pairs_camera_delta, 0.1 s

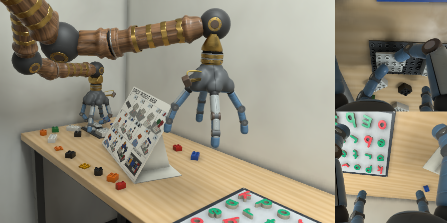R 109 46 932, -5 97 25, -9 -26 96, 195, tips 0 -110 179, 109 0 179, 0 109 179, -109 0 179. L -372 64 1720, -5 97 25, 100 6 -2, 25, tips 0 23 163, 134 0 167, 0 -22 163, -133 0 168. Base. Camera 540, 5 -97 -25

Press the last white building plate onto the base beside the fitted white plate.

R: position x=+0 y=+0 z=+0 thumb thumb_x=+0 thumb_y=+0 thumb_z=+0 | L: position x=+1 y=+1 z=+2 rotation rx=+0.1 ry=+0.1 rz=+0.1 grip=-15 thumb thumb_x=+0 thumb_y=-3 thumb_z=-2 index index_x=-1 index_y=+0 index_z=+1 middle middle_x=+0 middle_y=+3 middle_z=-2 ring ring_x=+0 ring_y=+0 ring_z=+0 | base forward=+0 left=+0 turn_left=+0.0
